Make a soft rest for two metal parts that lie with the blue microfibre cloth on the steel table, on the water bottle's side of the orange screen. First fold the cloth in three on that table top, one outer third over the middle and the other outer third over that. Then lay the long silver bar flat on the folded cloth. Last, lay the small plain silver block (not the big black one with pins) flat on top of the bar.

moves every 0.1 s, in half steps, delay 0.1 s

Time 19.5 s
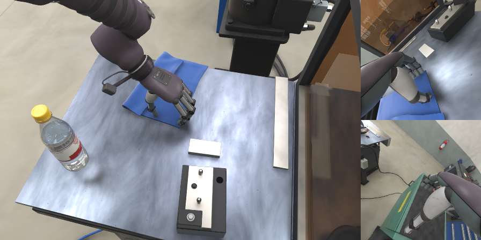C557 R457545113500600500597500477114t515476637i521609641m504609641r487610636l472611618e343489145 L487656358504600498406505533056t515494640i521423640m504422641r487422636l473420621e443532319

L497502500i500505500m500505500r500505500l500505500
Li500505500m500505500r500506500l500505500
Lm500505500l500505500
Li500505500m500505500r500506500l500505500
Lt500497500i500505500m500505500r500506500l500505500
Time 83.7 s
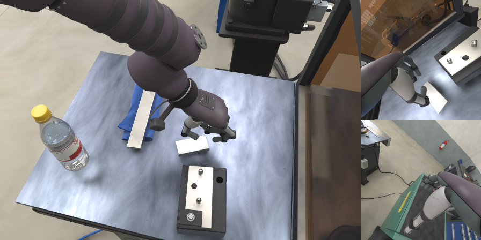C557 R457545113500600500597500477114t515476637i521609641m504609641r487610636l472611618e343489145 L511648335500600500401500515016t515482622i516437623m506465580r491468570l478468563e446522306

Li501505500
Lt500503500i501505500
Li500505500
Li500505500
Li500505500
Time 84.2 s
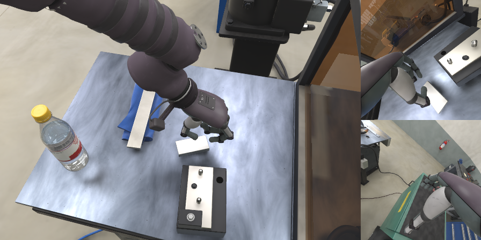C557 R457545113500600500597500477114t515476637i521609641m504609641r487610636l472611618e343489145 L511648335500600500401500515014t515484622i516444623m507465580r491468570l478468563e446522306

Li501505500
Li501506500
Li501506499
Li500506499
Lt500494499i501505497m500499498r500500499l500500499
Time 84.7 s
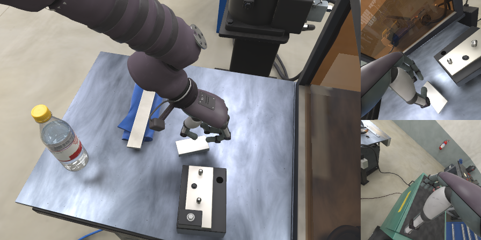C557 R457545113500600500597500477114t515476637i521609641m504609641r487610636l472611618e343489145 L511648335500600500401500515011t515484622i518451623m507465580r491468570l478468563e446522306

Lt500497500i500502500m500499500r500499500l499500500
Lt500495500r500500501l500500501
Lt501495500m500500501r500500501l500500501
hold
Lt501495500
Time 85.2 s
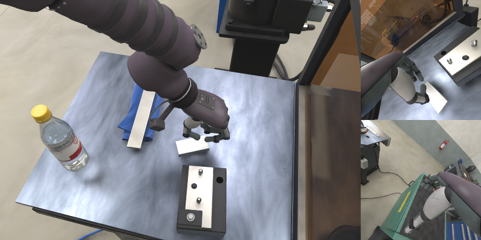C557 R457545113500600500597500477114t515476637i521609641m504609641r487610636l472611618e343489145 L511648335500600500401500515002t516477621i518454623m507465579r491468571l478468563e446522306

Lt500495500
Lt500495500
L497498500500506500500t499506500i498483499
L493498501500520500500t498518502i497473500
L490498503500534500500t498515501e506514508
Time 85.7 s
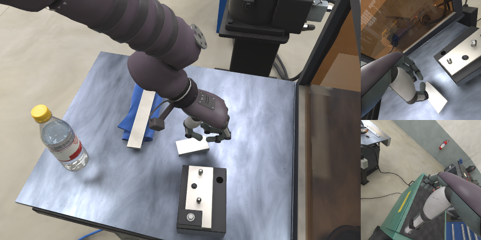C557 R457545113500600500597500477114t515476637i521609641m504609641r487610636l472611618e343489145 L511648335500600500402500519013t516479622i516438623m507465580r491468571l478468563e446522306

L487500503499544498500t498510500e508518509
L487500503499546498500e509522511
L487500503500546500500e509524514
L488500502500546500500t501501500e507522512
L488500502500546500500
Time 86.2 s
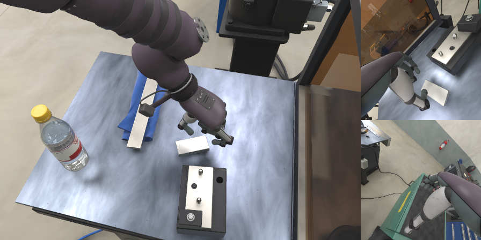C557 R457545113500600500597500477114t515476637i521609641m504609641r487610636l472611618e343489145 L509649335500600500413500549028t514489622i515427623m507465580r491468571l478468563e447526308

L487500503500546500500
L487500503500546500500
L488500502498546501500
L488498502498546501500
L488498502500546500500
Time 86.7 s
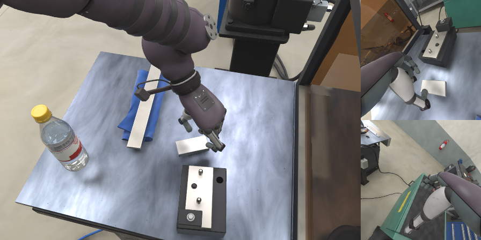C557 R457545113500600500597500477114t515476637i521609641m504609641r487610636l472611618e343489145 L507649336500600500433500574028t515489622i515427623m507465580r491468571l478468563e449531311

L487500503500546500500
L487500503500546500500
L487500503500546500500
L488500502500546500500
L488500502500546500500
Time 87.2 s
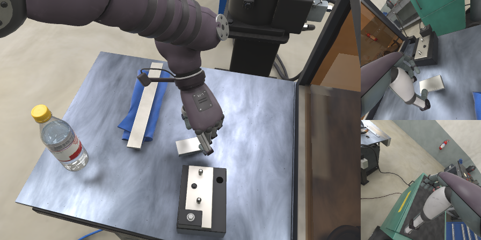C557 R457545113500600500597500477114t515476637i521609641m504609641r487610636l472611618e343489145 L505649337500600500458500591028t515489622i515427623m507465580r491468571l478468563e451536312

L490502500500540500500
L493508501500526500500
L494512499
L497510500
hold
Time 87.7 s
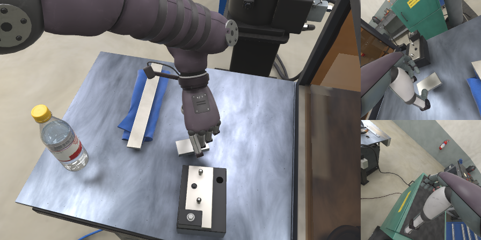C557 R457545113500600500597500477114t515476637i521609641m504609641r487610636l472611618e343489145 L503651337500600500479500598028t515489622i515427623m507465580r491468571l478468563e453541312

hold
hold
L496508501494494499500
L493520504490490498500
L493530504490490498500
L496534501e505530509
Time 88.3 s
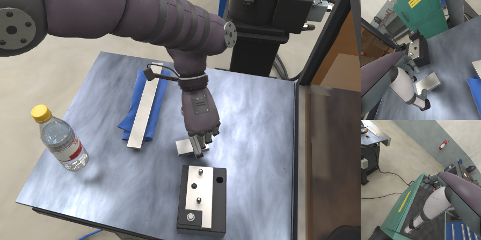C557 R457545113500600500597500477114t515476637i521609641m504609641r487610636l472611618e343489145 L503653337500600498476502597028t515489622i515427623m507465580r491468571l478468563e453542314

L499532498
L499530498
L499522498
L497516500
hold
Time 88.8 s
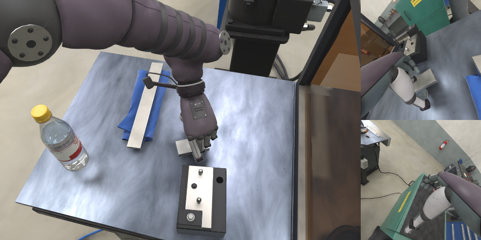C557 R457545113500600500597500477114t515476637i521609641m504609641r487610636l472611618e343489145 L503660337501600495474505596028t515489622i515427623m507465580r491468571l478468563e454548315

hold
hold
Lt500496499i500505499
hold
Li500505500
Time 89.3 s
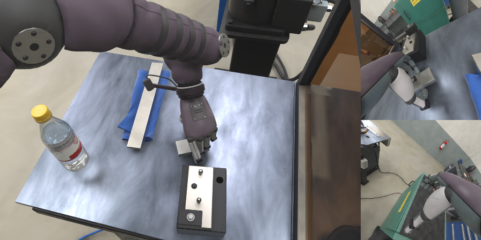C557 R457545113500600500597500477114t515476637i521609641m504609641r487610636l472611618e343489145 L503661337501600495474505596024t515486622i515430622m507465580r491468571l478468563e454549315

Lt500495500i500499500
hold
Lt500499500i500501500
L499498498t500499499i501507498m500500499r500500498l500500499
Lt501495499i502511497m500500496r500500496l500500497
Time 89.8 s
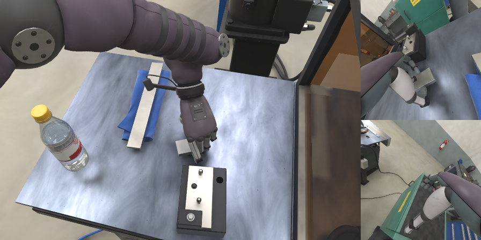C557 R457545113500600500597500477114t515476637i521609641m504609641r487610636l472611618e343489145 L503661337501600495474505596021t515484621i515432623m507465579r491468570l478468563e454549315

Lt501491499i502511496
Lt501491499m500500496r500500496l500500497
Lt500490498m500500496r500499496l500499497
Lt501490498m500500496l500499497
Lm500500496r500499497l500499497
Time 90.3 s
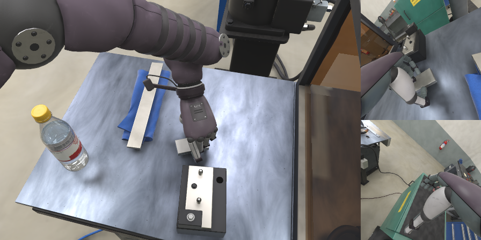C557 R457545113500600500597500477114t515476637i521609641m504609641r487610636l472611618e343489145 L503661337501600495474505596019t515483621i515433622m507465573r491467564l478468558e454549315

Li502510496m500500496r500499497l500499497
hold
Li501510496m500499497r500499497l500499497
hold
Lm500499498r500499498l499499498
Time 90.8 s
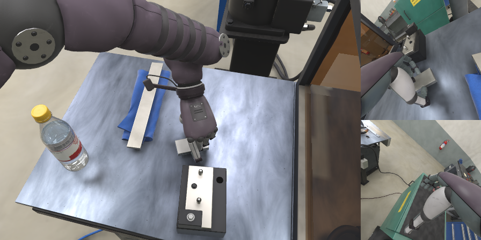C557 R457545113500600500597500477114t515476637i521609641m504609641r487610636l472611618e343489145 L503661337501600495474505596020t516483622i515433622m507464568r491466560l478466554e454549315

hold
L497492500m500499499r499498499l499499499
L497484500
L497476500
L498470501
L498466504
